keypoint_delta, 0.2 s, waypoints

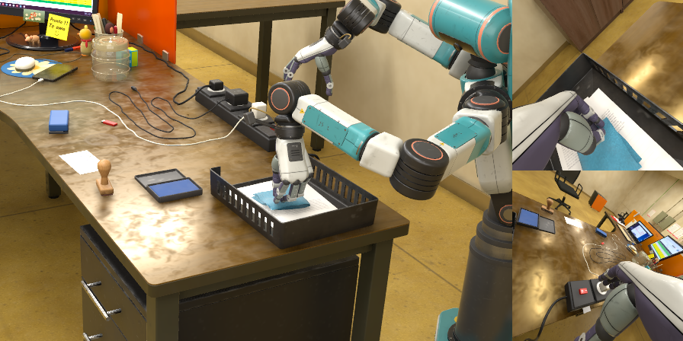R 167 687 2069, 0 100 0, -96 0 26, 93, tips 15 -10 122, 21 103 119, 4 105 123, -13 105 119, -28 101 98. L 92 814 1701, -19 91 36, -36 -41 84, 0, tips 16 -46 120, 21 -61 122, 4 -60 123, -13 -61 120, -28 -54 107. Camera 858, 2 41 91, 100 -5 0

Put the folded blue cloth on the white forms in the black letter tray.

R501500499499500500499500500 L502501499499499500499499500t500500500i500499500m500500500r500501500l500499500
